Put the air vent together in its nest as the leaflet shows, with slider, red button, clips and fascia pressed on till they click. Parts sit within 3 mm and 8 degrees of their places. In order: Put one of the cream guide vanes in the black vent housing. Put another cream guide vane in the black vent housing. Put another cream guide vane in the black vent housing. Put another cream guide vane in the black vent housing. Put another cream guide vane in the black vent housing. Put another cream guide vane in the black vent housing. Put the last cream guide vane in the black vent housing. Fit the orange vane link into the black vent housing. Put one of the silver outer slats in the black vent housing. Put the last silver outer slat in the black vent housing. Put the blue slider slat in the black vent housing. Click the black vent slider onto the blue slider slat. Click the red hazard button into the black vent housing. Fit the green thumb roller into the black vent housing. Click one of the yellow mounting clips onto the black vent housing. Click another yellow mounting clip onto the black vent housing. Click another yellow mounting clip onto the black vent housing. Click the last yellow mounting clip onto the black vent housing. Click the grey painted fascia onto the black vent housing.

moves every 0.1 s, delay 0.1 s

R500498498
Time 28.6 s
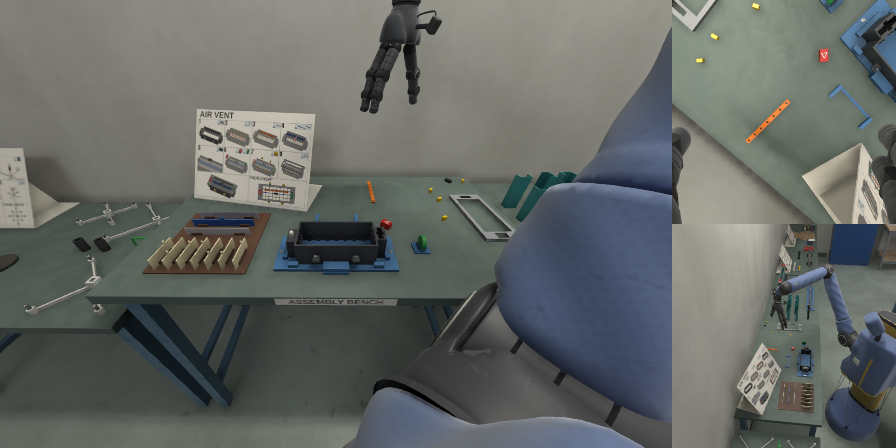C537 R537519417500600499424500435152t500408677i515590678m485590678e601438325

hold
R500495498e501499503
R500492499e501495503
R500488499e501491503
R499485498e501488503
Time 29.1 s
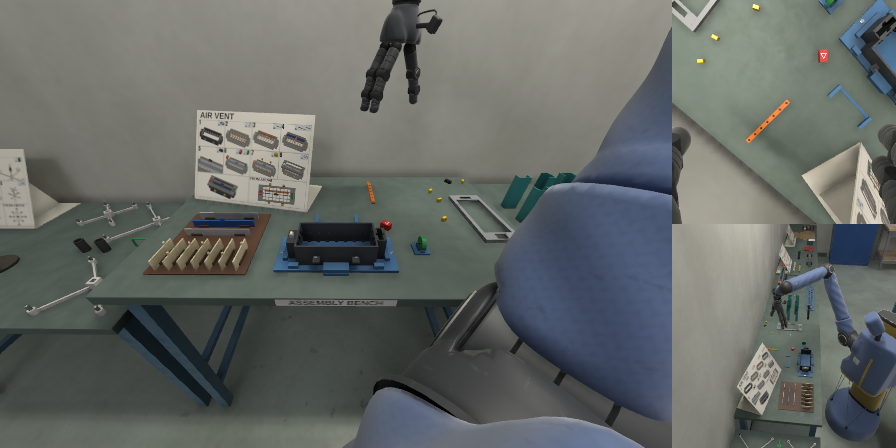C537 R537519417500600499424500435152t500408677i515590678m485590678e601438325

R499482498e501485503
R500479498e501482503
R500476498e500480502
R500473498e498478501
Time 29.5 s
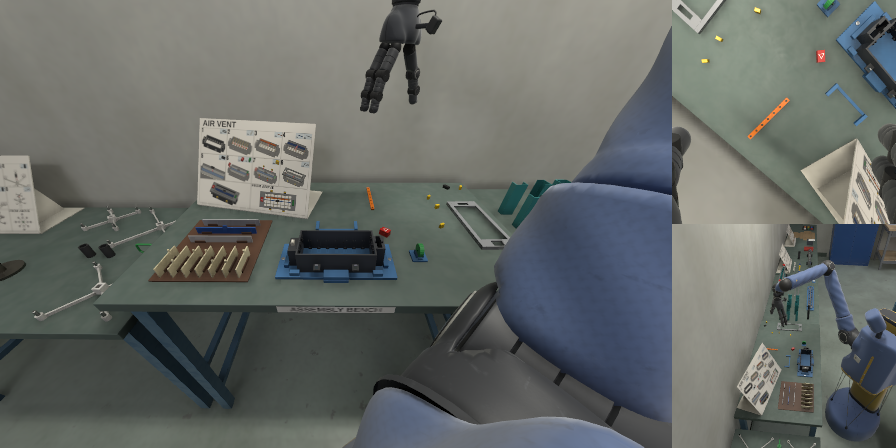C537 R537519417500600499424500435152t500408677i515590678m485590678e601437325

R500472498e497478501
R500475499e499480502
R500478499e501481503
R500478498e501480503
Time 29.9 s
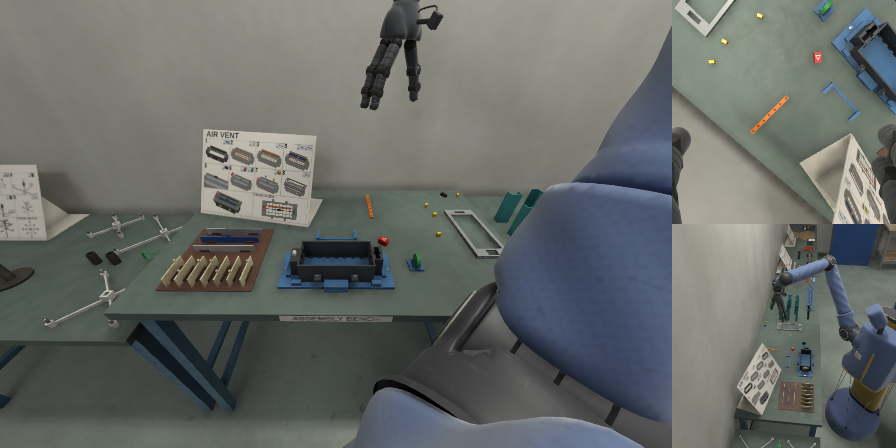C537 R537517417500600499424500435152t500408677i515590678m485590678e600436324

R500476498e501480503
R499476498e500480503
R499476498e500480503
R500478498e501480503
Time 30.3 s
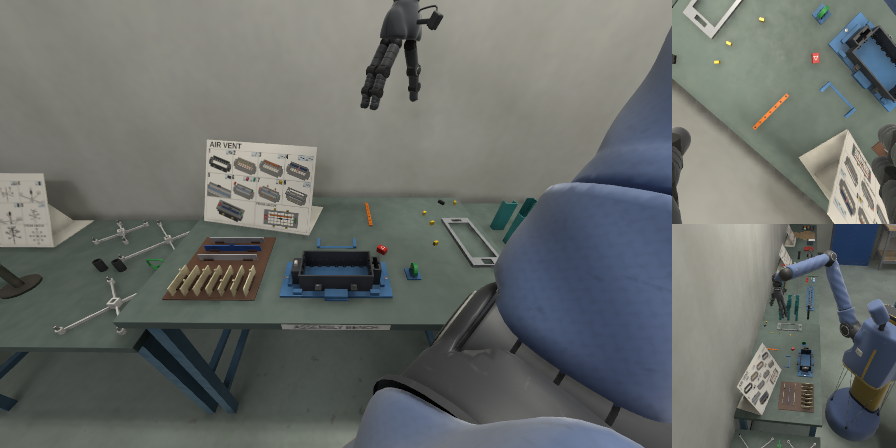C537 R537517417500600499424500435152t500408677i515590678m485590678e600436324

R500477498e501480503
R500478498e501481503
R500478498e501481503
R500477498e500481503
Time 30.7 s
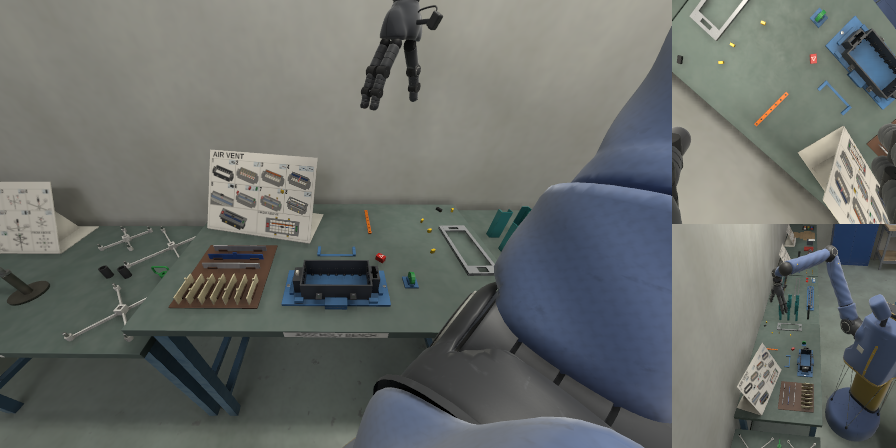C537 R537517416500600499424500435152t500408677i515590678m485590678e600436324

R500477498e500481503
R499477498e500481503
R499478498e501481503
R500478498e501481503
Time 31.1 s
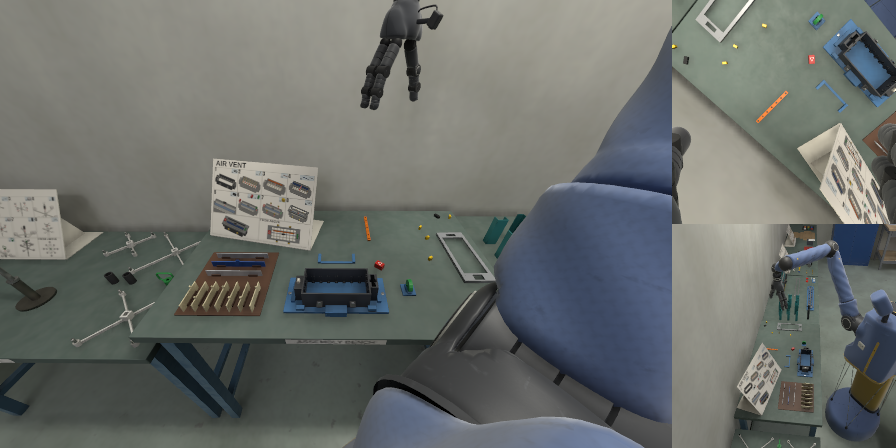C537 R537517416500600499424500435152t500408677i515590678m485590678e600436324

R500478498e501481503
R500479498e501481503
R500477498e500480503
R500476498e500480503
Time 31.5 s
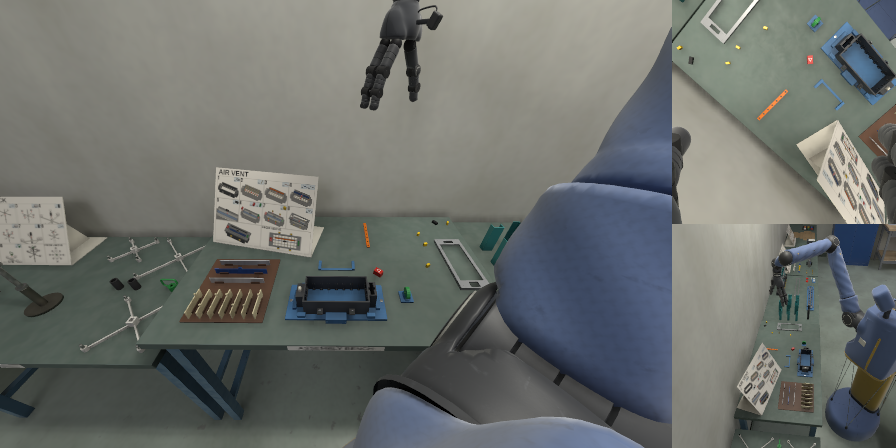C537 R537517416500600499424500435152t500408677i515590678m485590678e600436324

R500477498e501481504
R500477498e501480504
R500476498e500479503
R499477498e500480503
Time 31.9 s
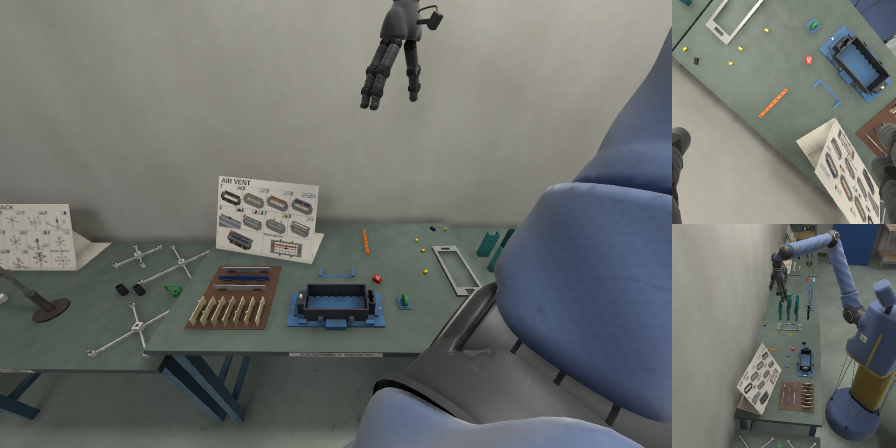C537 R537517416500600499424500435152t500408677i515590678m485590678e600436324

R499477498e500481503
R500478498e501481504
R500477498e501480503
R500477498e501480503
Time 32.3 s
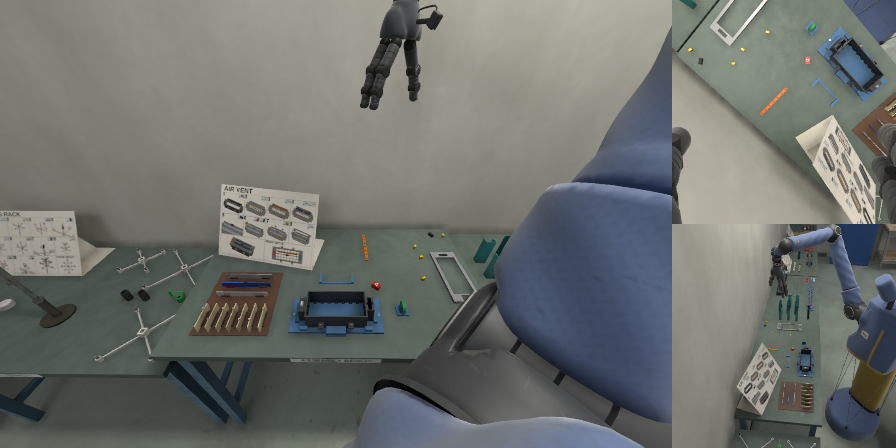C537 R537517416500600499424500435152t500408677i515590678m485590678e600436324

R500476498e500480503
R500477498e501481503
R499478498e500481503
R499478498e501481503
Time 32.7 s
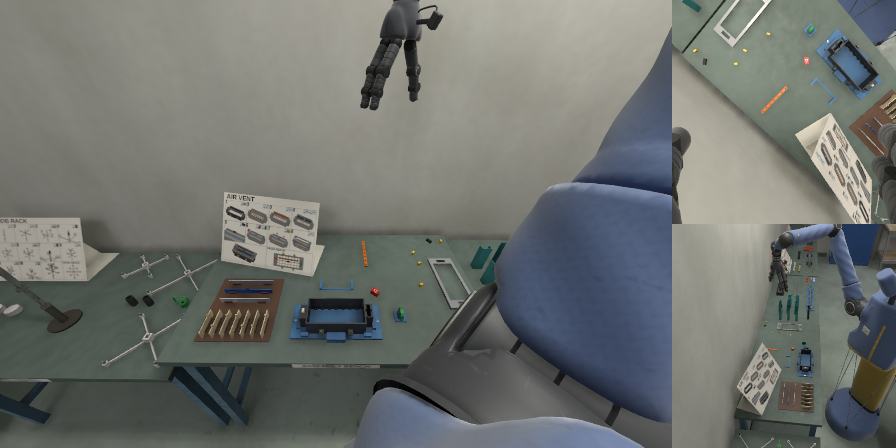C537 R537517416500600499424500435152t500408677i515590678m485590678e600436324

R500477498e500480503
R500477498e501481503
R500478497e501481503
R500479497e502481504
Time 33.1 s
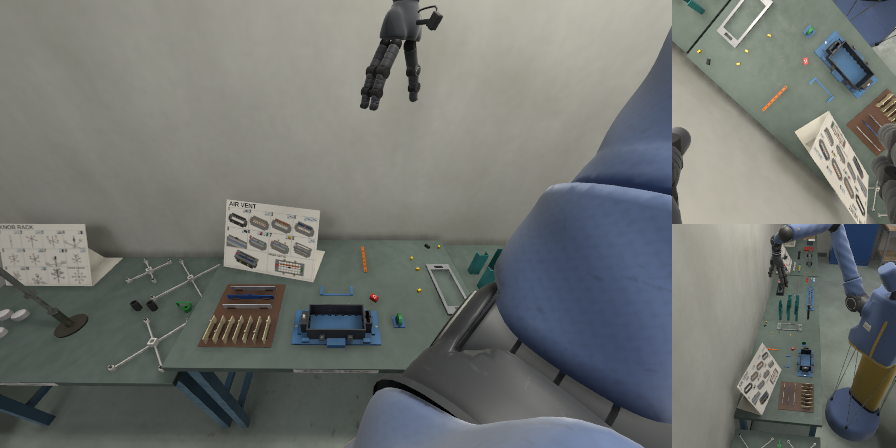C537 R537517416500600499424500435152t500408677i515590678m485590678e600436324

R500481498e503482505
R499484498e503485506
R499488498e502490505
R500492498e501495503
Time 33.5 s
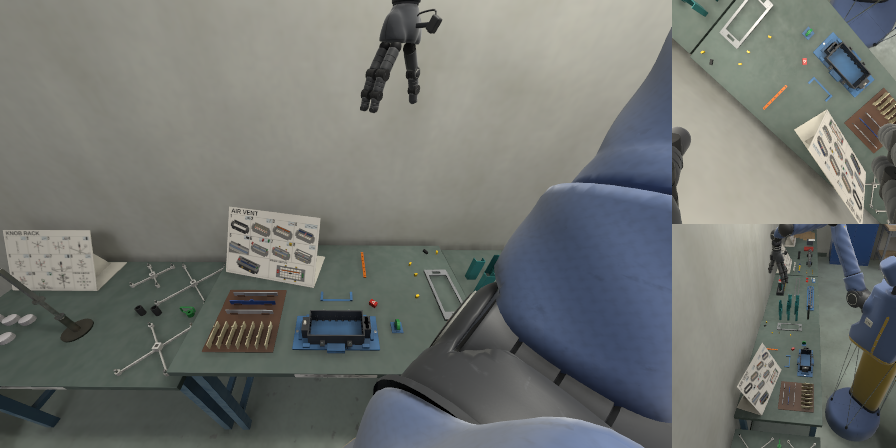C537 R537519416500600499424500435152t500408677i515590678m485590678e601438325

R500495498e500499503
hold
hold
R500496497
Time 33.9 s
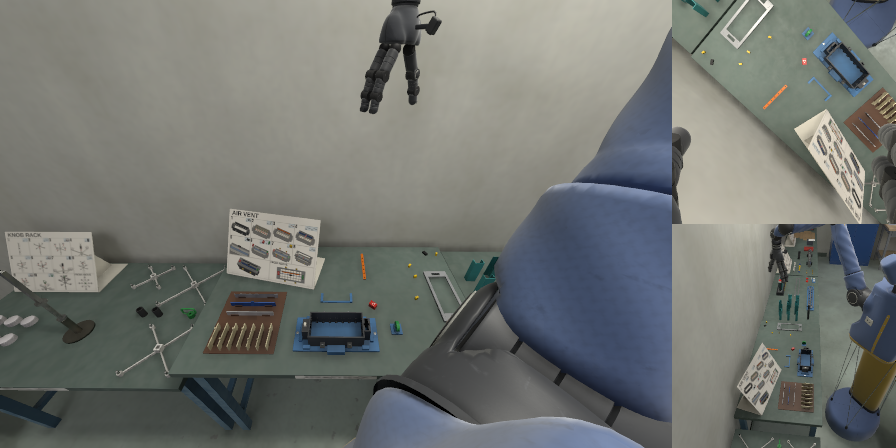C537 R537519416500600499424500435152t500408677i515590678m485590678e601438324

R500492497e500495503
R500484498e501487503
R499476498e500480503
R499472497e498478502
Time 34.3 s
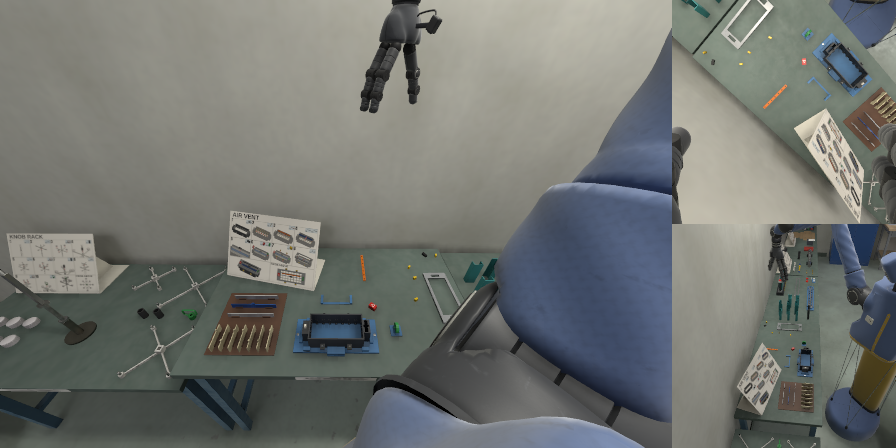C537 R537518416500600499424500435152t500408677i515590678m485590678e600438324

R500472497e497478502
R500474498e498479502
R500477499e500480503
R500479498e501481504
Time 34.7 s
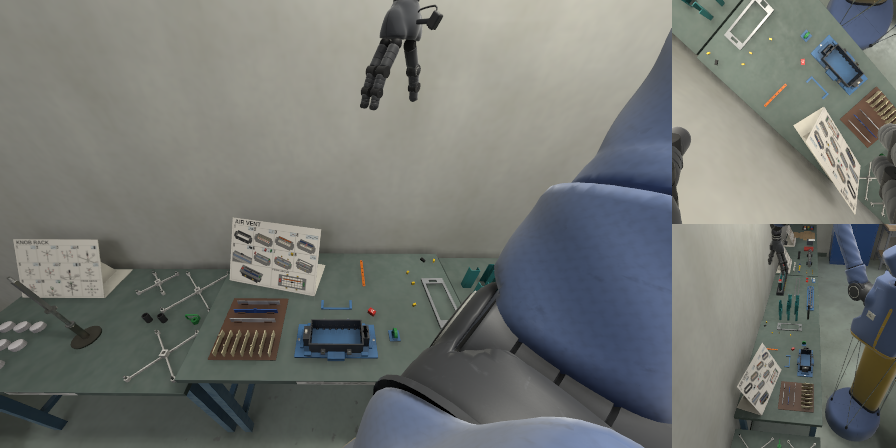C537 R537517416500600499424500435152t500408677i515590678m485590678e600437324

R500484498e504484506
Re504492506
hold
hold
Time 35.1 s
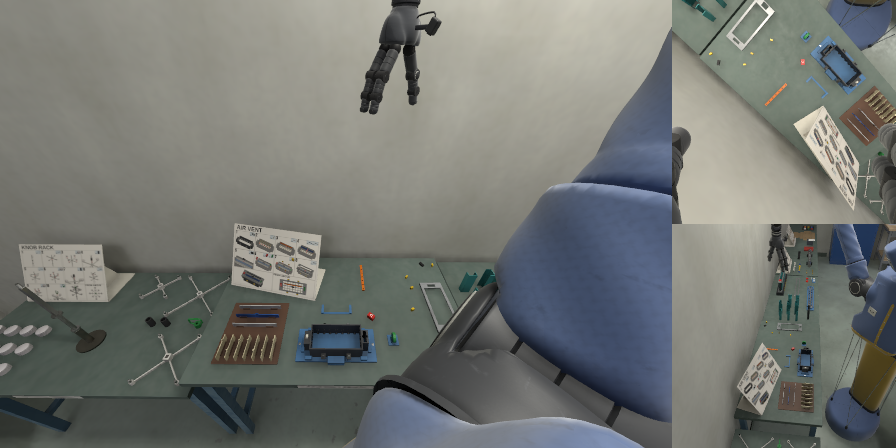C537 R537519416500600499424500435152t500408677i515590678m485590678e601439325

R499497497
R499497497
B500500499
B497502489
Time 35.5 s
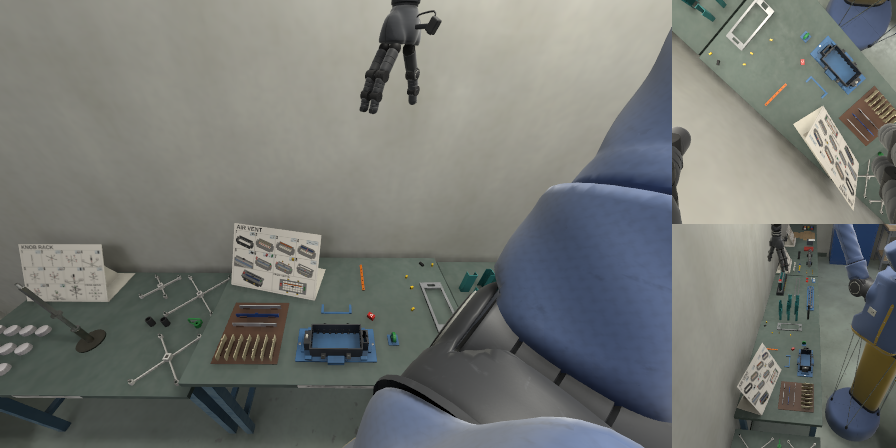C537 R537519416500600499424500435152t500408677i515590678m485590678e601438324

B492506471
B488510456
B487511449
B488510453
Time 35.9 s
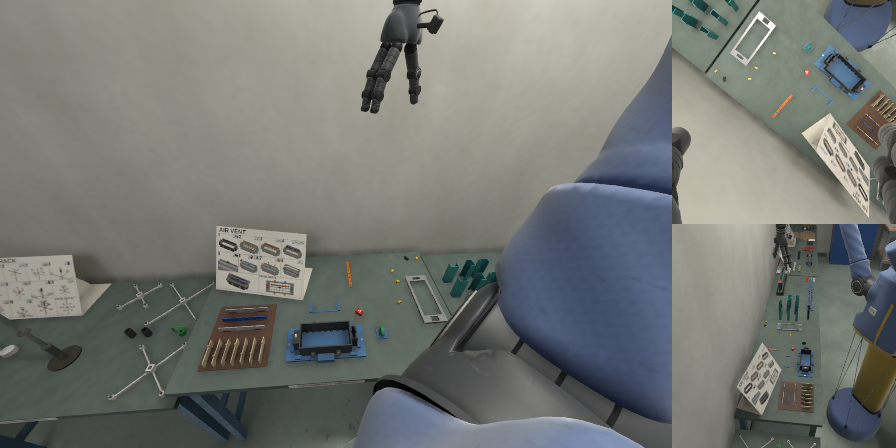C537 R537519415500600499424500435152t500408677i515590678m485590678e602438322

B491507467
hold
hold
hold
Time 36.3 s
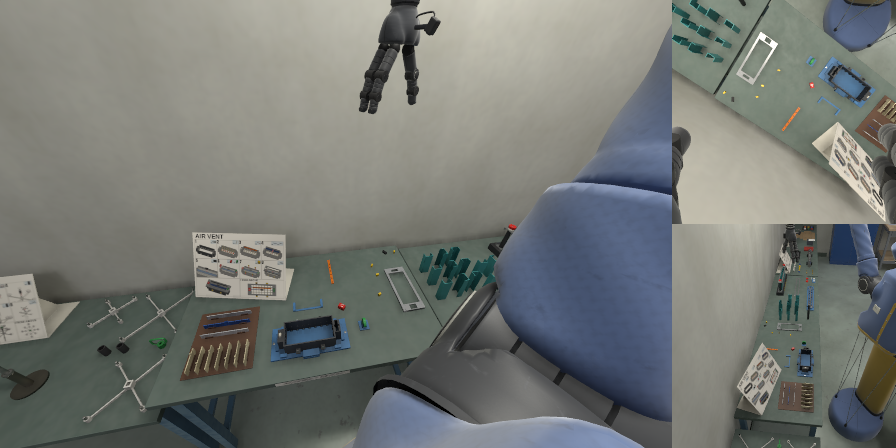C537 R536519417500600500424500435152t500408677i515590678m485590678e600439326

hold
hold
hold
R503514491499502503500e512507502
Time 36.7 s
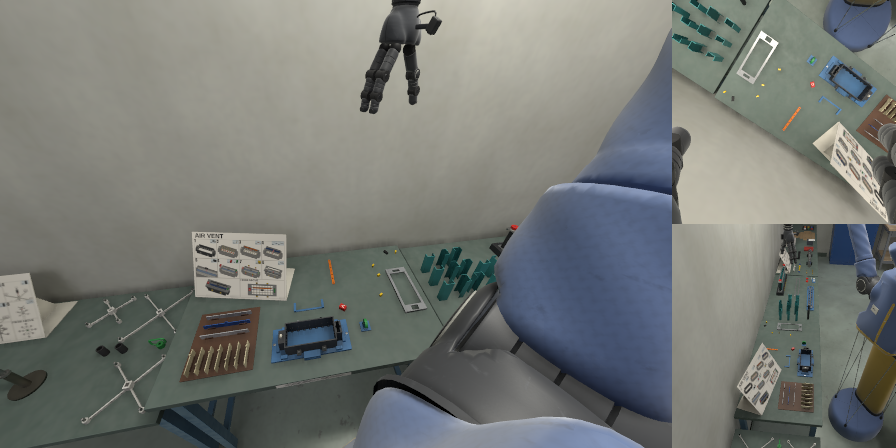C537 R537519416500600499424500435152t500408677i515590678m485590678e601438323

R502534490497504507500e527518504
R504550489496505510500e539525502
R507555488495505512500e551536504
R508557484495505513500e562552510
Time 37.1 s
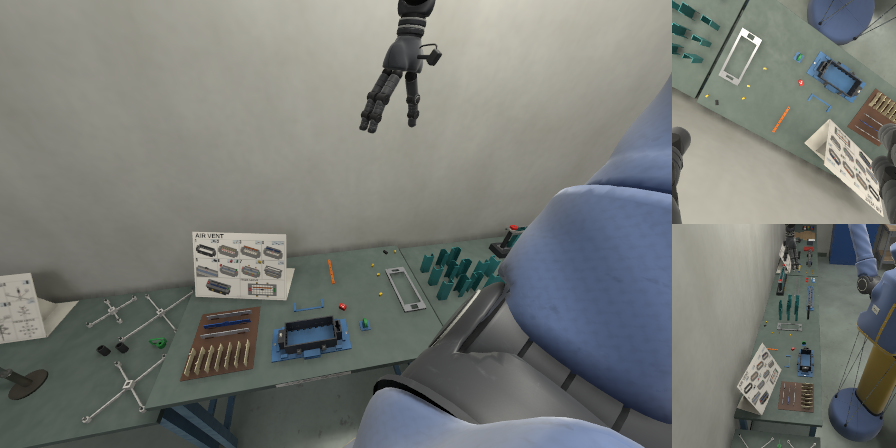C537 R539538412488599494421487440152t500408677i515590678m485590678e616447324

R507557483496506513500
R505553483497505512500
R503547485497504510500
R502543486497504509500
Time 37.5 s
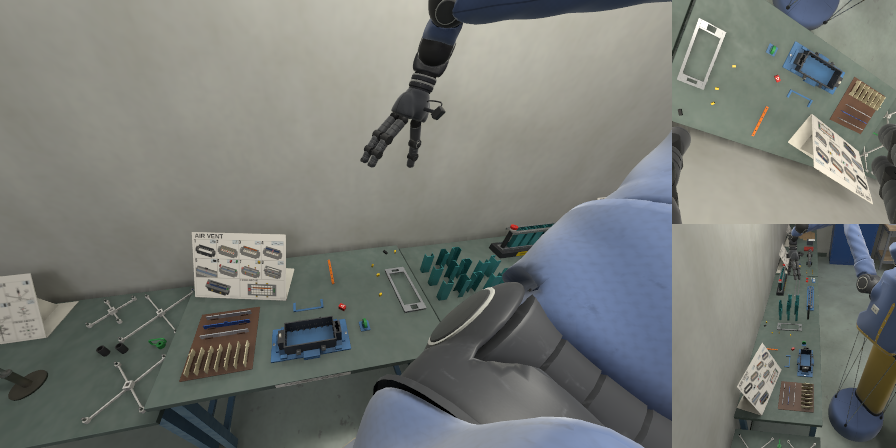C537 R540560406471595490421470447152t500408677i515590678m485590678e639474329

R501543486498504509500
R500543486498504509500e533551497
R499543486498504508500
R495547484499504508500
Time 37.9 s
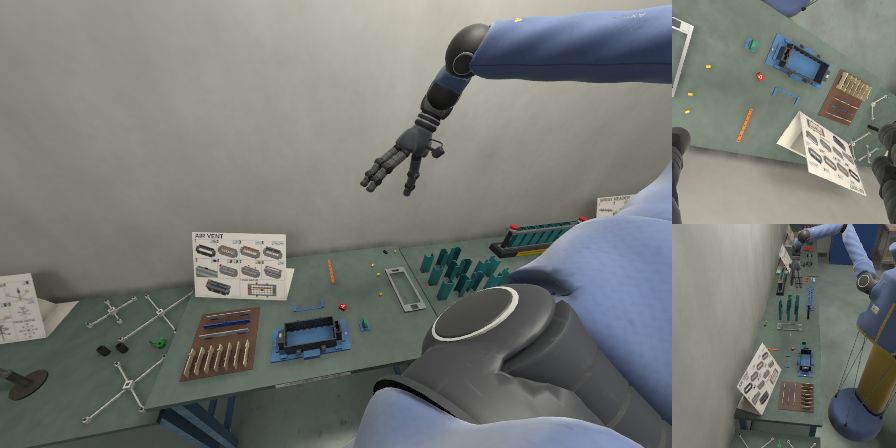C537 R540579401458590489422458453152t500408677i515590678m485590678e654496329

R490553481499504508500
R484555479499505507500
R477555478499505506500
R469552477500505504500
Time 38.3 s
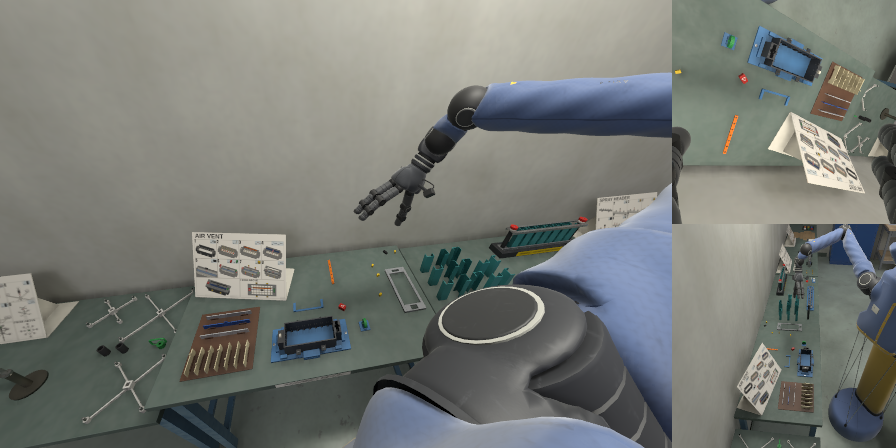C537 R533603393448585490424449459152t500408677i515590678m485590678e660510328

R463547477501505502500
R456542477501505500500
R451538478501505498500
R453530481501504497500
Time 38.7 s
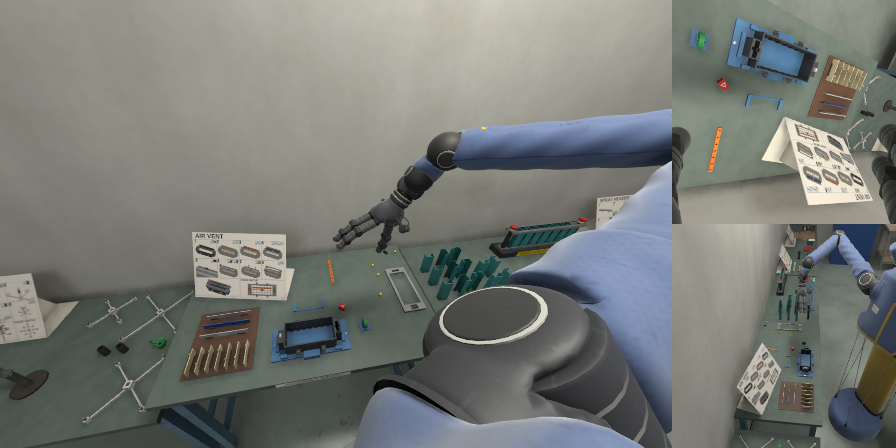C537 R515621384447585494422449464152t500408677i515590678m485590678e656523342

R458522483501503496500
R462517485501503496500
R464514486501502496500
R465512486501502495500
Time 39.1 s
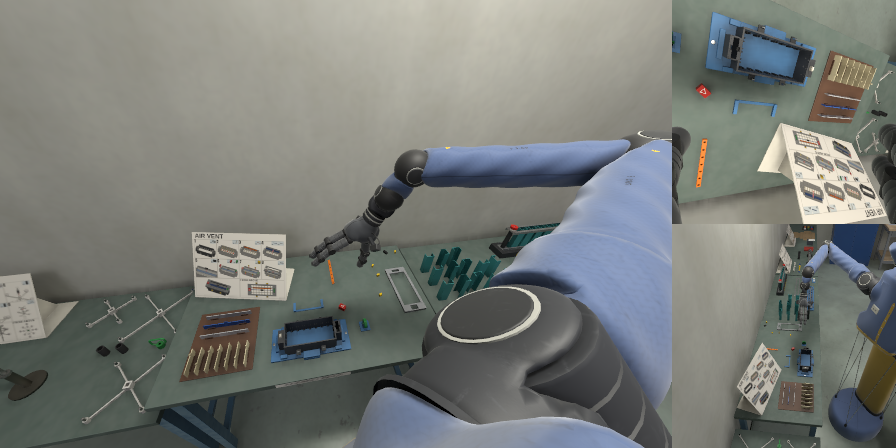C537 R499630378452588496418453467152t500408677i515590678m485590678e646543361

R466512487500502495500
R467512488500502495500e460551537
R466512488501501495500e455544536
R464511487501501495500e450543535
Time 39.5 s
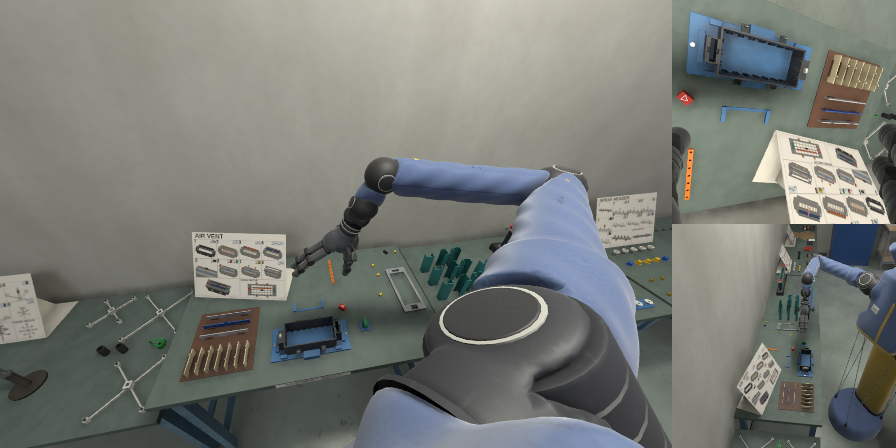C537 R485636373457590497414459469152t500408677i515590678m485590678e628566378

R465512486501502495500
R467512487501502495500
R470511488501502496500
R473510489500501496500e458512519
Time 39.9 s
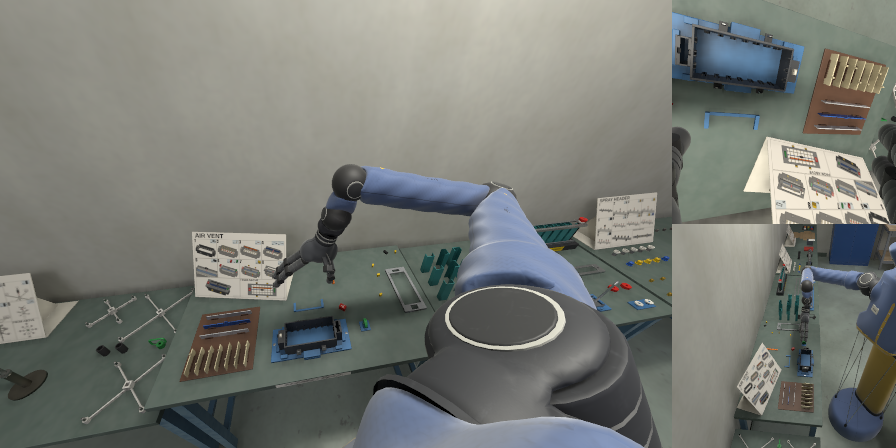C537 R472641369463593499411464471152t500408677i515590678m485590678e605582390

R474509490500501496500e463496519
R473508490501502496500e462491519
R469511488501502496500e457492519
R465513486500502496500e451489519
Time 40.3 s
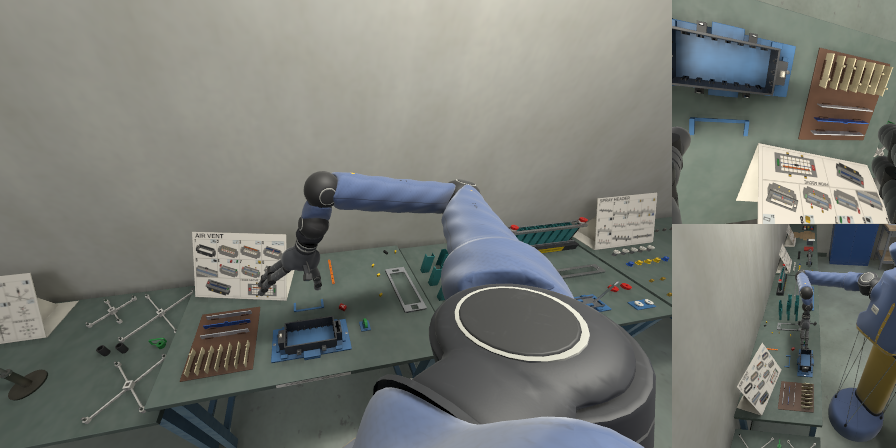C537 R460647365468595500409469473152t500408677i515590678m485590678e586581399

R462513487500502495500e446488519
R457515485500502494500e436488518
R450518482500502494500e425487515
R447519481500502494500e422476512
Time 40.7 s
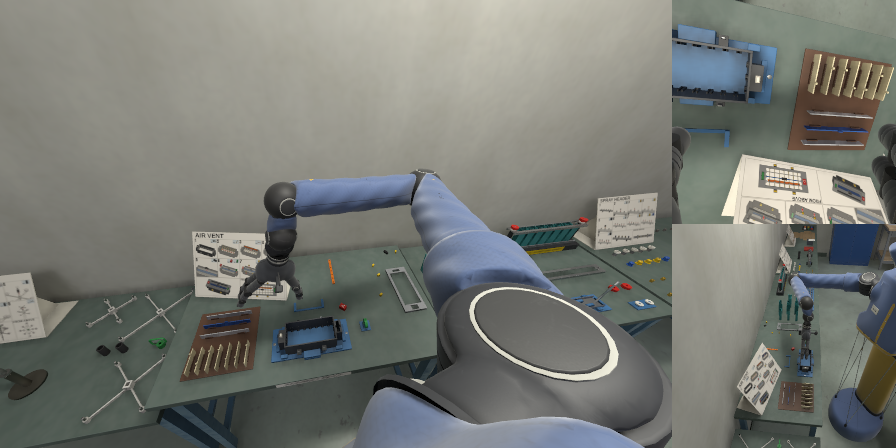C537 R442654359476597500406477476152t500408677i515590678m485590678e557575407

R448519481500502493500e420465508
R448518481500502493500e420461503
R449518482500502494500e425477496
R449518482500502494500
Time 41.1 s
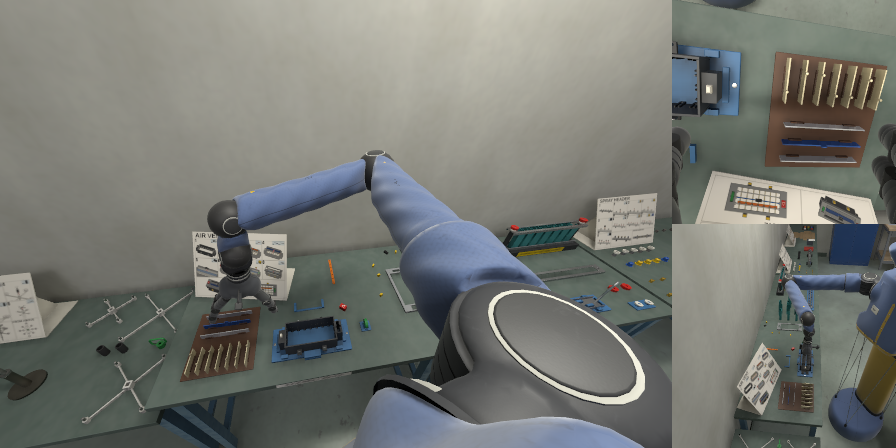C537 R421663352486599501403487479152t500408677i515590678m485590678e522562408

R446520482500502494500
R443522480500503494500e425509479
R444523480500502494500e426493476
R448522482500502494500e433492474
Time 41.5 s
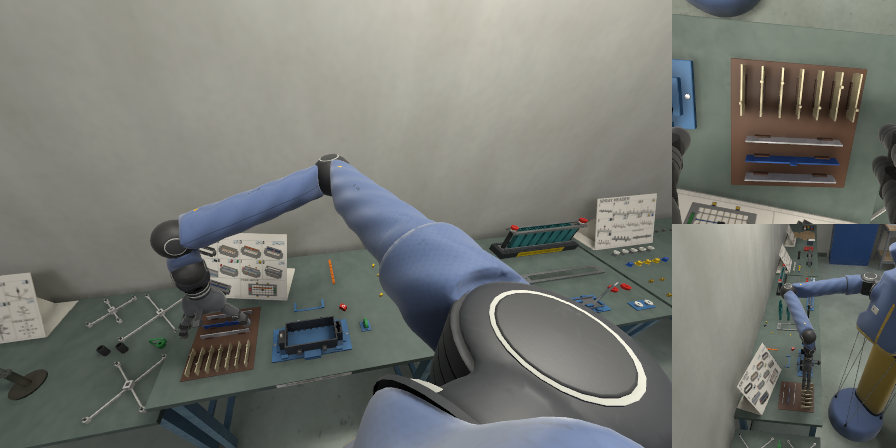C537 R398673344497600500402497482152t500408677i515590678m485590678e490563399

R465525487e455496480
R485528493500501499500e475494488
R498519498e491492496
R501506500
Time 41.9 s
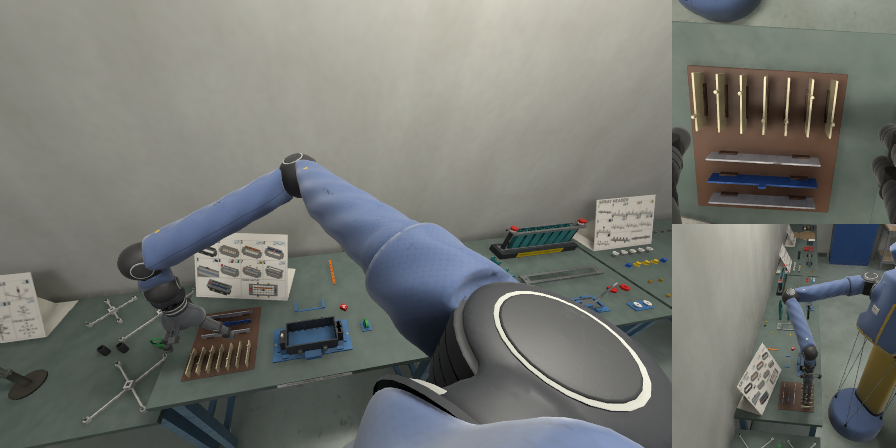C537 R390683341501600500401501484152t500408677i515590678m485590678e476559393

hold
hold
hold
hold
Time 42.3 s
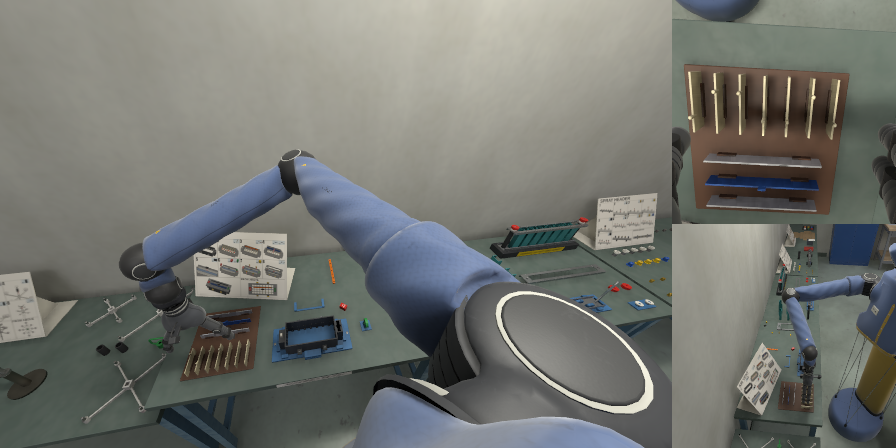C537 R389683341500600500401500484152t500408677i515590678m485590678e475558393

hold
R500498497
hold
hold
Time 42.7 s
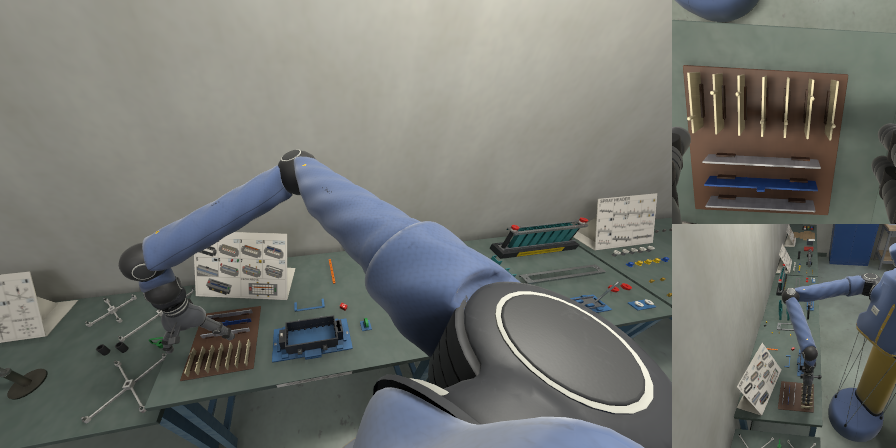C537 R389683341500600500401500484152t500408677i515590678m485590678e476558393

hold
Rt500495496i500499499m500499499
Rt500506502i500485504m500485504
Rt500529509i500477506m500477506
Rt500529510i500477506m500477506
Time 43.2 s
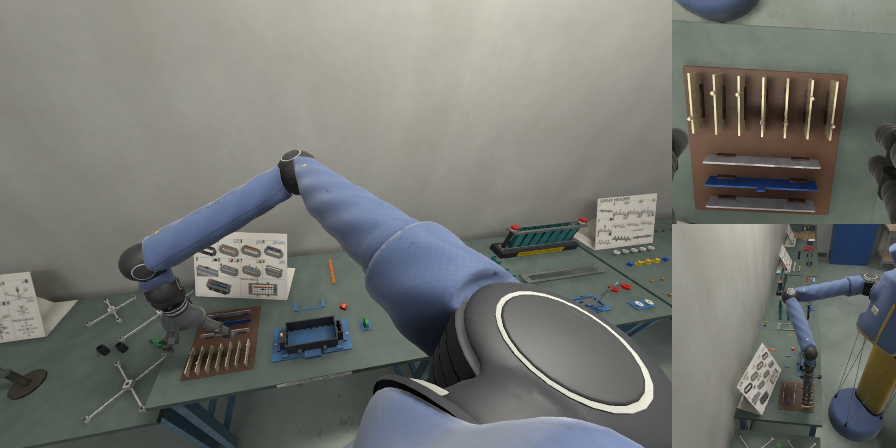C537 R389683341500600500401500484141t500415679i515578681m485578681e476558393

Rt500529507i500477504m500477504
Rt500527503i500477502m500477502
Rt500522502i500477501m500477501
Rt500518500i500477499m500477499
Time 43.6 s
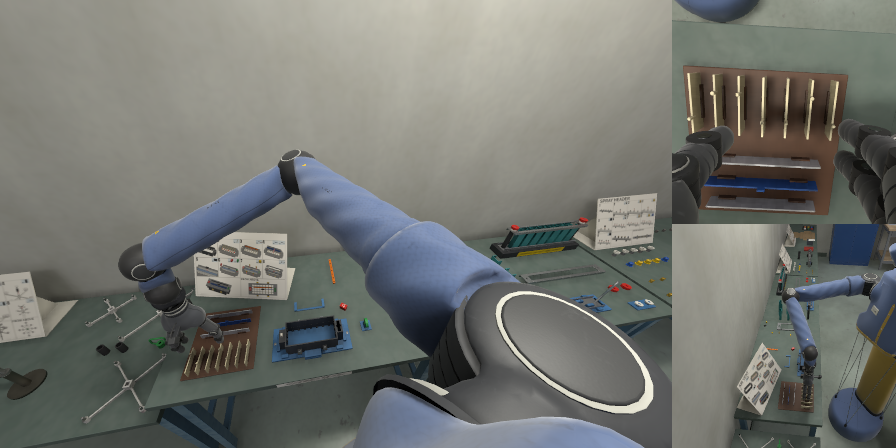C537 R389683341500600500401500484076t500451686i515550685m485550685e476558393

Rt500513499i500477498m500477498
Rt500511497i500479497m500479497
Rt500511496i500484496m500484496
Rt500511496i500489496m500489496
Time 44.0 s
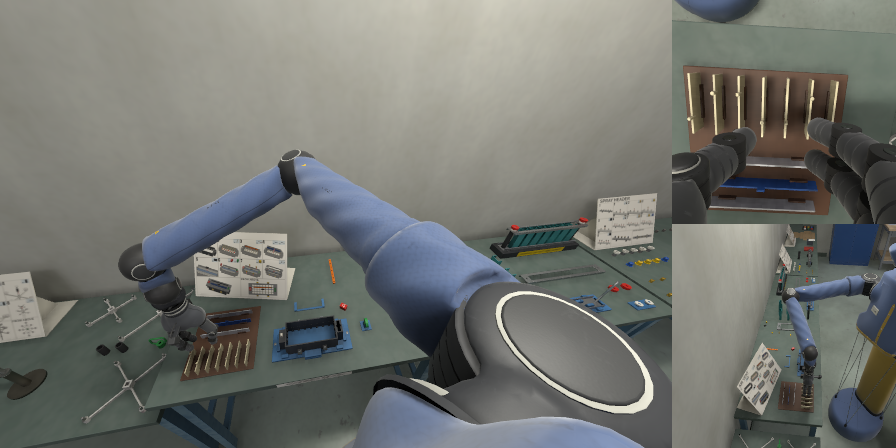C537 R389683341500600500401500484035t500467684i515525682m485525682e476558393

R499499498t500518493i500489496m500489496
R492501496t500512494i500495497m500495497
R484506494
R473520490
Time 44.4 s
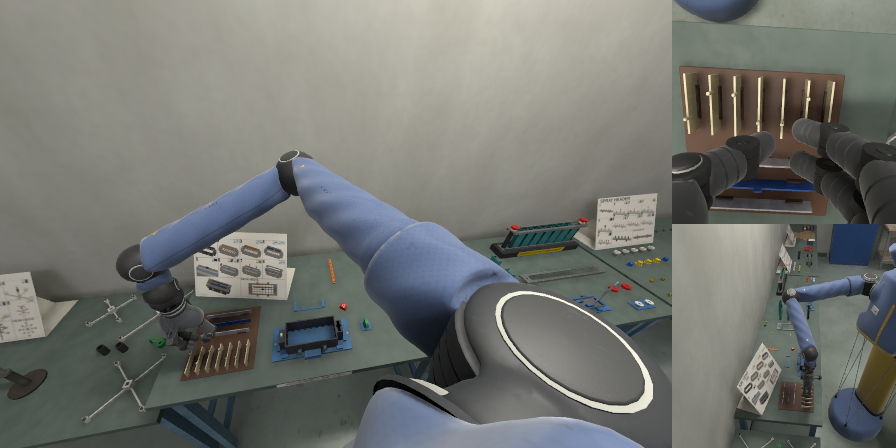C537 R386684340500600500401500484011t500482677i515516678m485516678e472560391

R466532488501499500500
R469533488e472523479
R478526491e482517485
R490513496e492509493
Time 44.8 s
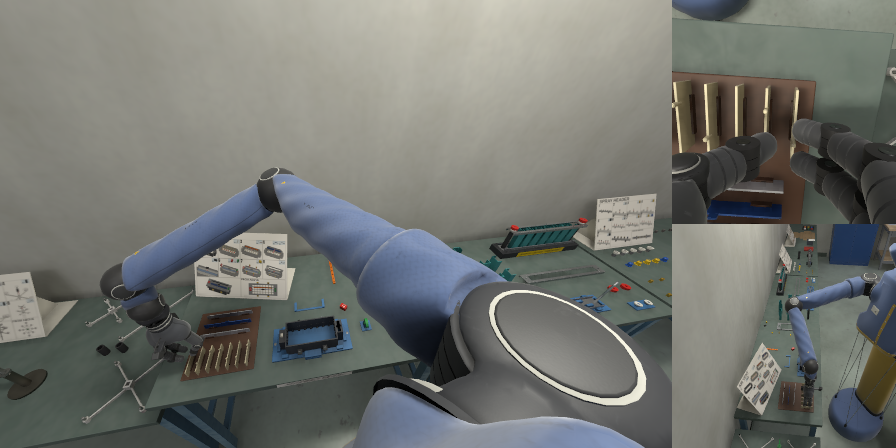C537 R374698336501600500401501483011t500482677i515516678m485516678e462569383

hold
R500498499500500501500
hold
R499501498
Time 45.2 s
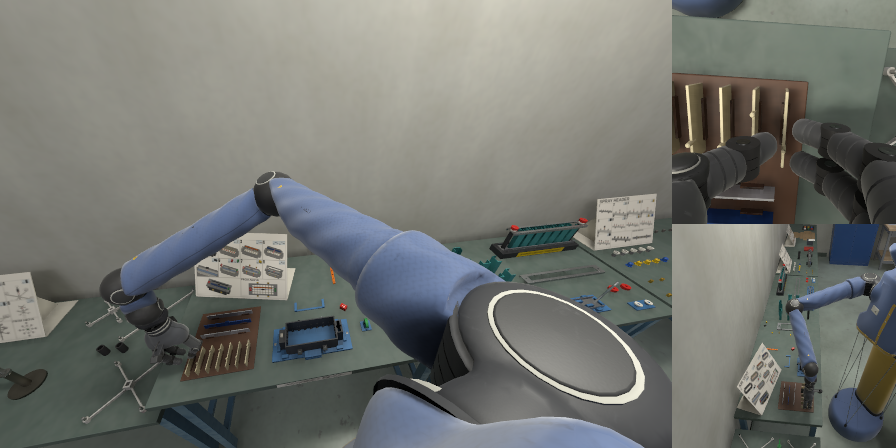C537 R373698336500600500401500483011t500482677i515516678m485516678e461569382

R499510498
R500519497
R500521498
R500515499500501501500
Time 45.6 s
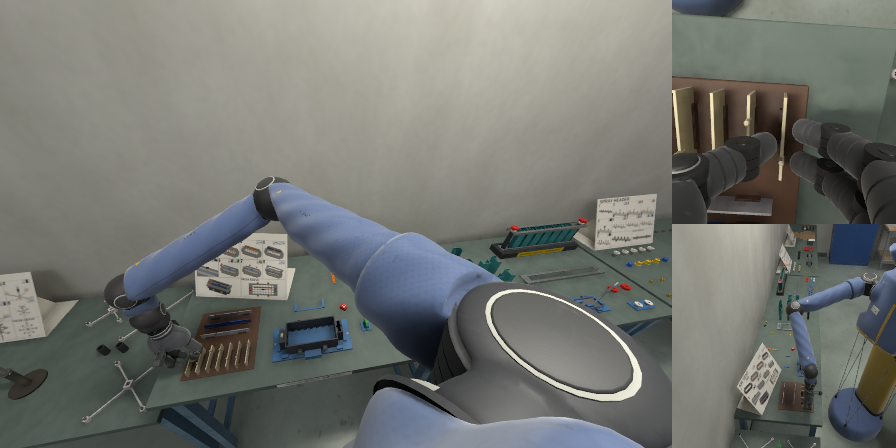C537 R373705335500600500401500483011t500482677i515516678m485516678e460574381

R500508499
hold
hold
hold
hold
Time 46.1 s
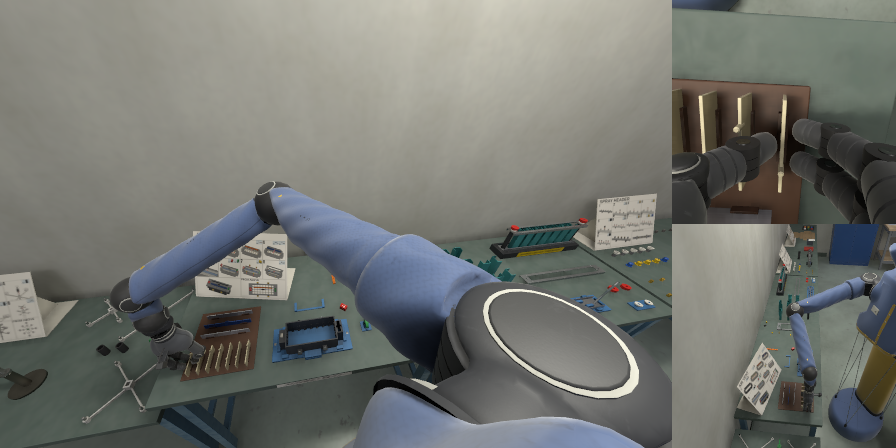C537 R373707336500600500401500484011t500482677i515516678m485516678e461576381

hold
R501499499
hold
hold
Rt500499500
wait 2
Rt500504500i500495500m500495500
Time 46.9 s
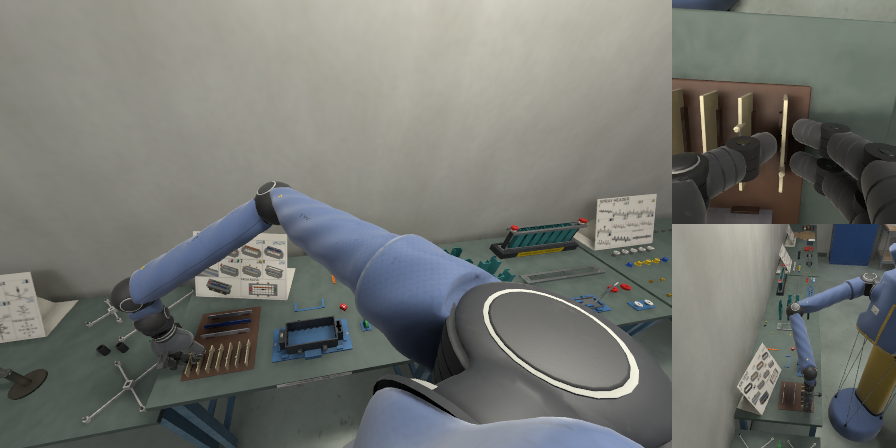C537 R373707336500600500401500484012t500482676i515516678m485516678e461576381

R500498499
Rt500505500
Rt500505500i500495500m500495500
Rt500505500i500495500m500495500
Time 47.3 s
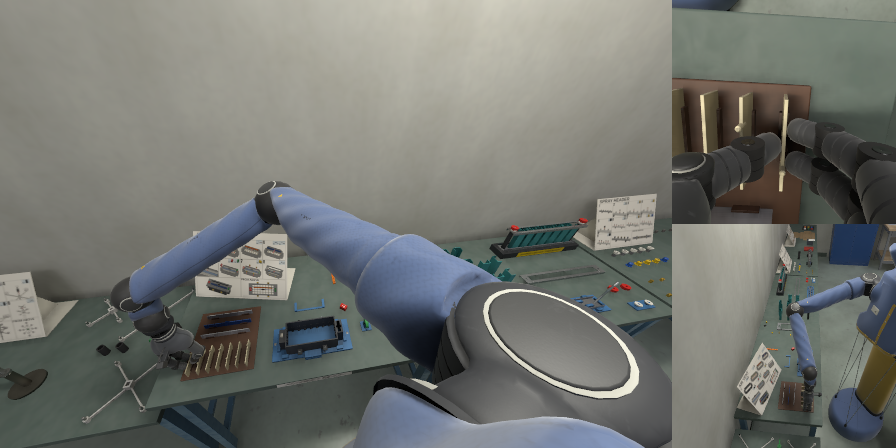C537 R373707336500600500401500484002t500487677i515511678m485512678e461576381

Rt500499500i500495500m500499500
Rt500509496i500493497m500493497
Rt500521489i500486492m500485492
Rt500530482i500480488m500478488
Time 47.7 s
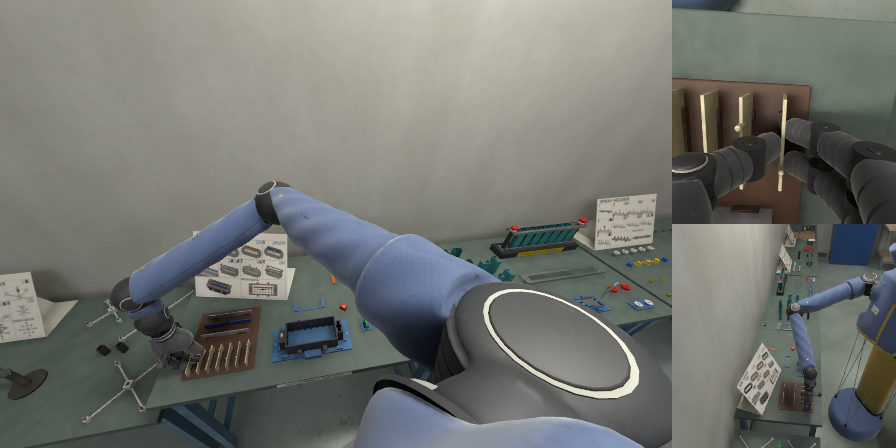C537 R373707336500600500401500484000t500489676i515509678m485510678e461576381

Rt500528483
Rt500528484i500479489m500478489
hold
hold
R502486499
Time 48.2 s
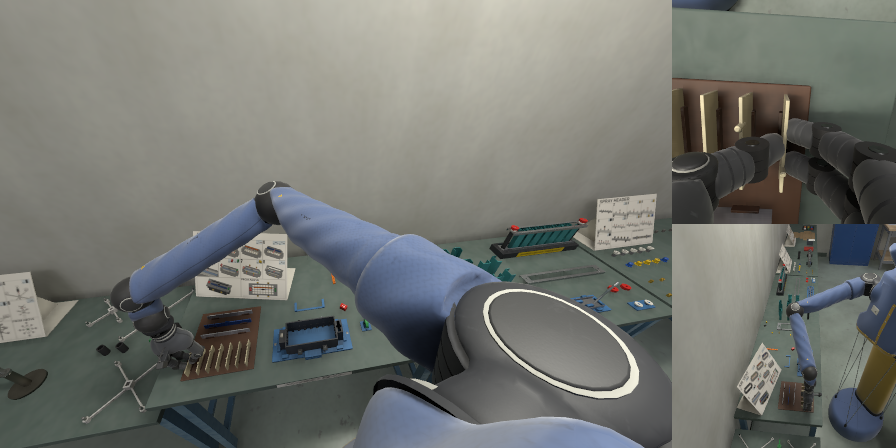C537 R373707336500600500401499484000t500490675i515509677m485509677e461576381

R507473500e504483506
R520465503501500499500e513475513
R535466505501500498500
R549475509501500498500
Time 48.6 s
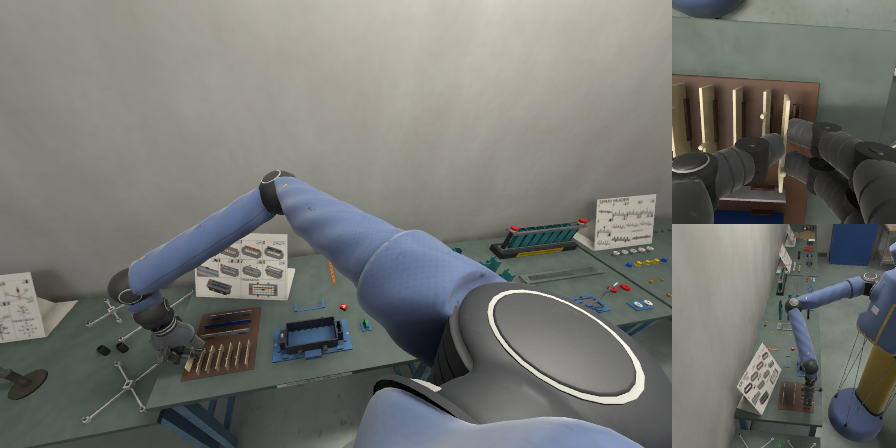C537 R382695337500600501401500484000t500490675i515509677m485509677e467567387

R557486510501500497500
R561493511502500497500e535483520
R561494511502500497500e531471517
R560493511501500496500e535476517
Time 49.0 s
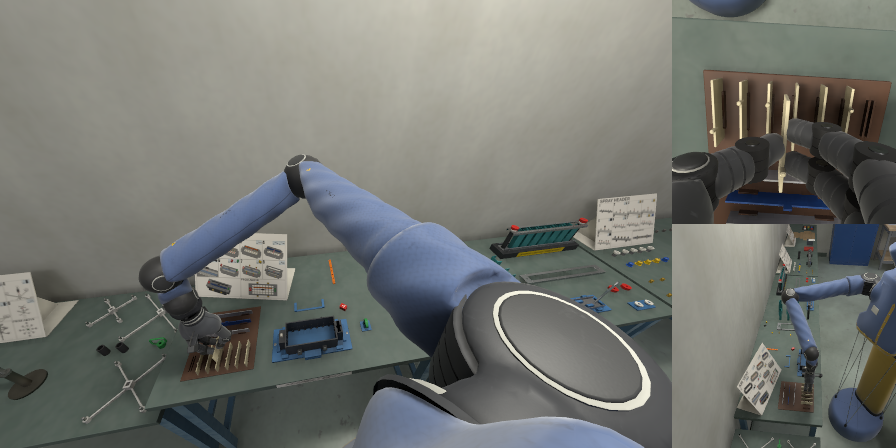C537 R405691342502600504401503483000t500490675i515509677m485509677e482559396

R561493510501500496500
R562494511501500496500
R562494511501501497500e545492515
R562494511502501497500e545491514
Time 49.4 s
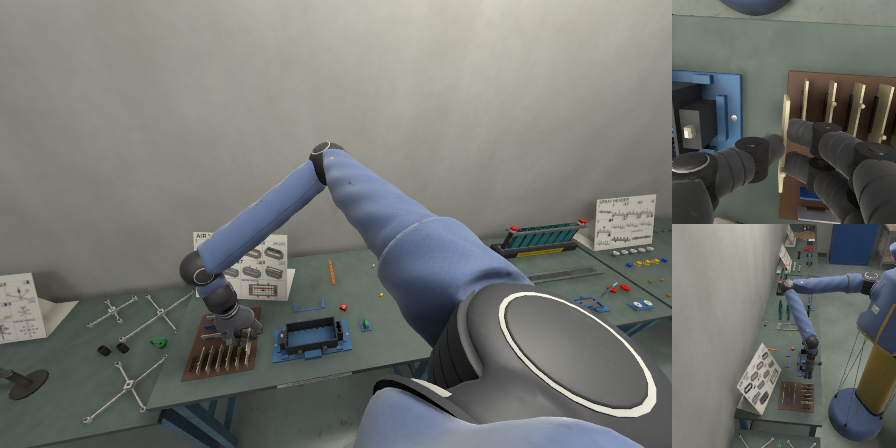C537 R431689348506600506402507484000t500490675i515509677m485509677e500554403

R561493511502500496500
R561493511502500496500
R561493510502500497500e551493509
R561494510502500497500e552493507
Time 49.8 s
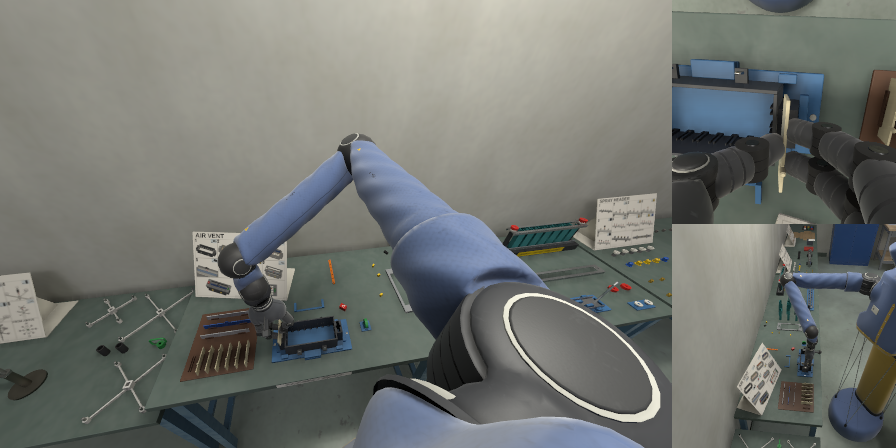C537 R457686353509599508402511484000t500490675i515509677m485509677e521551408

R561495511501500496500e554494505
R561499511501501496500e556499503
R557501510502501497500e553499501
R545506507
